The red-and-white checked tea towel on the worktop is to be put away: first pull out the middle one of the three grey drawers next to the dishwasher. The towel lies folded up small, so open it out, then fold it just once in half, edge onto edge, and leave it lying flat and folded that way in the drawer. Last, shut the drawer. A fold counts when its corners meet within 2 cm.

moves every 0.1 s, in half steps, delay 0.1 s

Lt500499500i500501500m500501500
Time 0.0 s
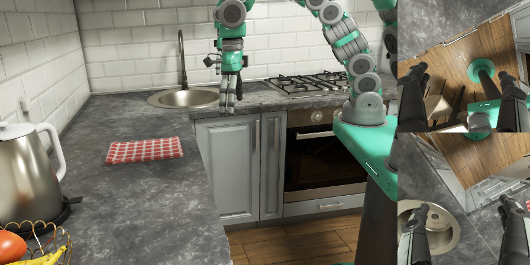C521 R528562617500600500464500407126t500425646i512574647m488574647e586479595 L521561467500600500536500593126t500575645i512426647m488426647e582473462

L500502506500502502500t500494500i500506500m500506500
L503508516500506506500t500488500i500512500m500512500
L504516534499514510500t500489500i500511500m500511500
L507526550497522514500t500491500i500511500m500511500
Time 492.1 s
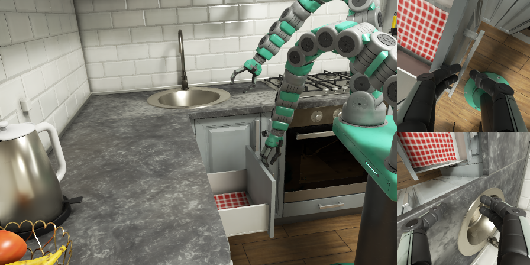C521 R547587635439579505421438506060t500461646i512538647m488537646e629487613 L571667578477597505585518550018t500519646i512487645m488482647e598541552

L409500491505500518500i500490502
L409500489505500518500
L411502487505500518500i500492502e492520500
L409502489505500518500i500491502e494526500
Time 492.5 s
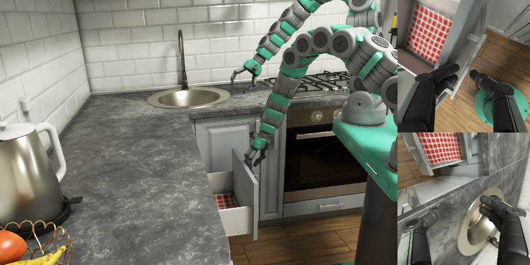C521 R547587635439579505421438506060t500461646i512538647m488537646e629487613 L552667576465593508582527550019t500519646i512484646m488482647e593543552

L409502489505500518500e490530495
L409502487505500520500
L411502487505500520500i500492502
L411502487505500520500i500492502
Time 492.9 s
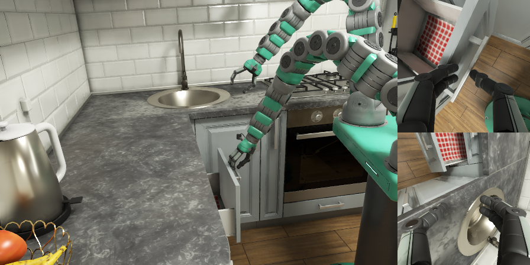C521 R547587635439579505421438506060t500461646i512538647m488537646e629487613 L532667574452587510578536551020t500519646i512482646m488482647e591549551

L409502489505500520500
L411502489505500520500
L413502489505500520500
L413502487505500520500
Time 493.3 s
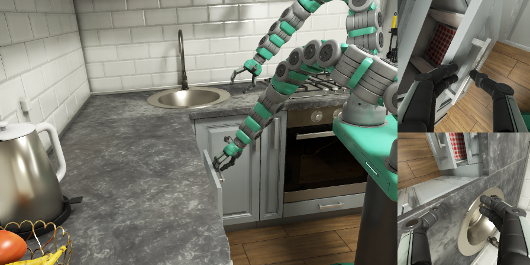C521 R547587635439579505421438506060t500461646i512538647m488537646e629487613 L513667571441580513572545552020t500519646i512482647m488482647e585558545

L417502489507500520500e453544453
L427500492505502516500
L444500493503502510500t500499499i500496501
L458500494502500506500
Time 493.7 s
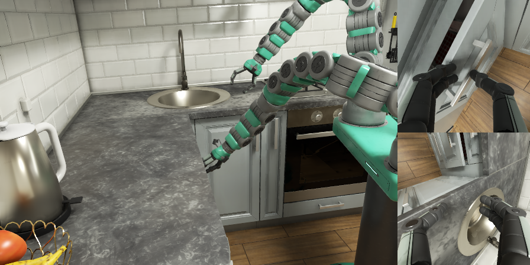C521 R547587635439579505421438506060t500461646i512538647m488537646e629487613 L497667569432572515567552553023t500520646i512478648m488482647e575566536

L466500496i500499501
L472500496t500499500i500500501
L476502497i500501500
L482502499i500504499
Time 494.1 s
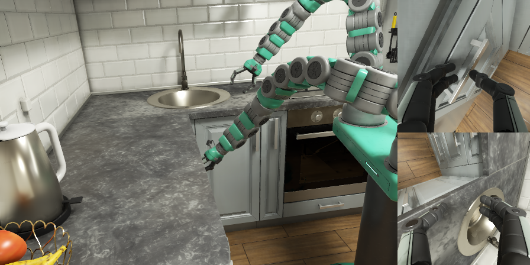C521 R547587635439579505421438506060t500461646i512538647m488537646e629487613 L490667568431571515566553554022t500519645i512477648m488482647e569568533

L488500499i500505498
hold
Lt500499500
Lt500498500
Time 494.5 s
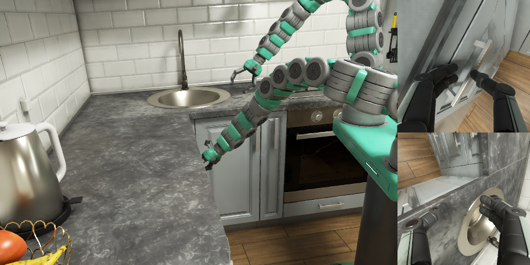C521 R547587635439579505421438506060t500461646i512538647m488537646e629487613 L489667568431571516566552553022t500521646i512482647m488482647e567568532

hold
L498502502t500501500i500497500m500496500
L508498504t500507500i500491500m500491500
L520492505t500515499i500485500m500486500
L542484506t500519499i500482500m500483500
L558476503t500512500i500488500m500488500
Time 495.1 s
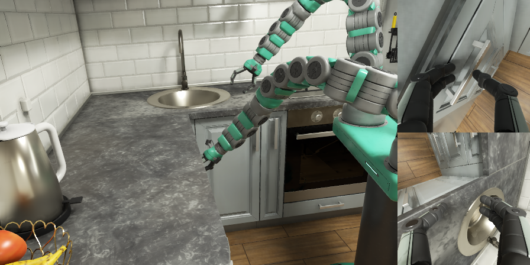C521 R547587635439579505421439506060t500461646i512538647m488537646e629487613 L491666568431571516566553554037t500528646i512474647m488474647e569567533

L566468498t500505500
L568462494e586456533
L567454486e592454533
L569454484e596460527
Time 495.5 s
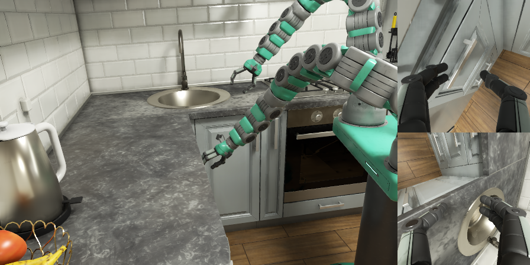C521 R547587635439579505421439506060t500461646i512538647m488537646e629487613 L504660568431570516566553554059t500539645i512463647m488463647e585561538

L553462483e577470518
L539470490e557478513
L531478488e545482511
L532478492e541482512
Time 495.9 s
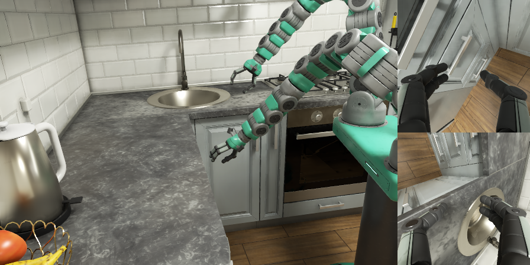C521 R547587635439579505421439506060t500461646i512538647m488537646e629487613 L516652564431570516566553554060t500539645i512462647m488463647e605554542

L528480494e535482510
L522484493e527484508
L520486491e519482511
L518484491e511474513
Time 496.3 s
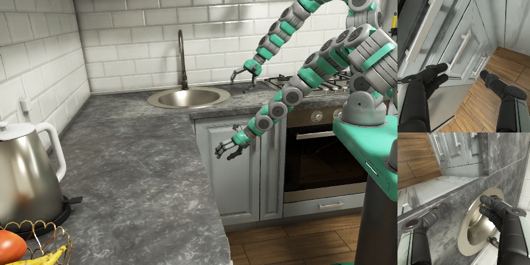C521 R547587635439579505421439506060t500461646i512538647m488537646e629487613 L521648563431571516566553554060t500539645i512462647m488463647e611553543

L520486491e507472514
L521490489e511476509
L525490491e518480505
L524484493e522482505
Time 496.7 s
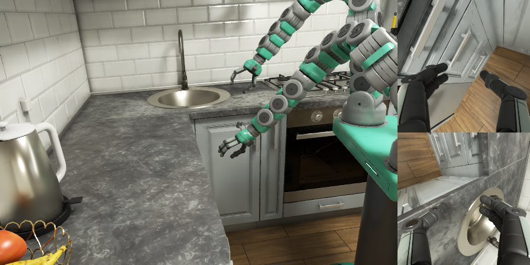C521 R547587635439579505421438506060t500461646i512538647m488537646e629487613 L525645562431571516566552554060t500539645i512462647m488462647e613547546

L520484491
L514488495
hold
hold
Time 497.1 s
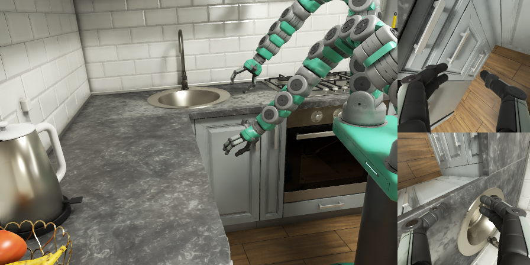C521 R547587635439579505421438506060t500461646i512538647m488537646e629487613 L530643561431571516566552554060t500539645i512462647m488462647e616543546

L498500500
hold
hold
hold
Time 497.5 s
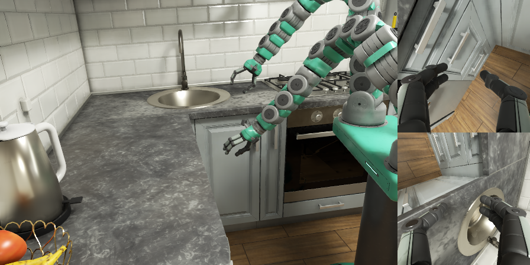C521 R547587635439579505421438506060t500461646i512538647m488537646e629487613 L529642560431571516566553554060t500539645i512462647m488462647e616543546

hold
hold
hold
hold
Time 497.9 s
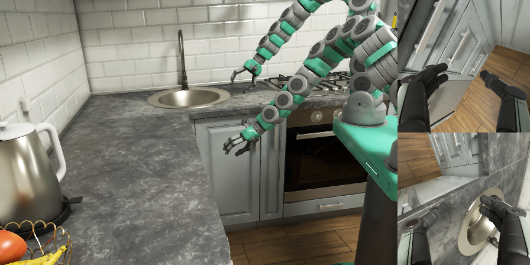C521 R547587635439579505421438506060t500461646i512538647m488537646e629487613 L529642560431571516566553554060t500539645i512462647m488462647e616543546

hold
hold
hold
hold
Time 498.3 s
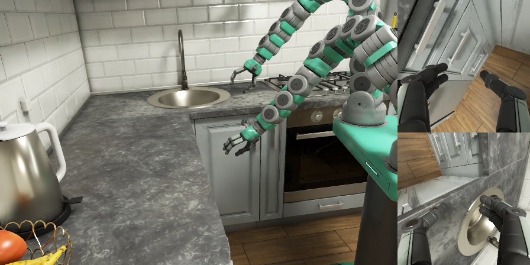C521 R547587635439579505421438506060t500461646i512538647m488537646e629487613 L529642560431571516566553554060t500539645i512462647m488462647e616543546

done
